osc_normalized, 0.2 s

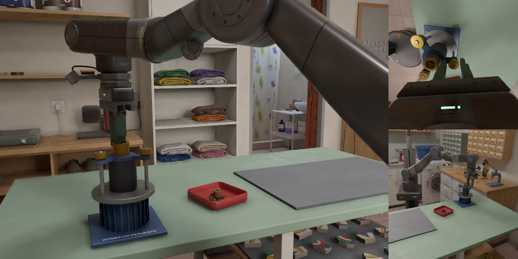R 551 529 179, 0 0 -100, 86 51 0, 33. Camera -165 350 318, 99 1 -16, 1 -100 -1

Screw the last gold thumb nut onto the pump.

[0.000, 0.004, -0.002, -0.002, 0.000, 0.579, 0.39]
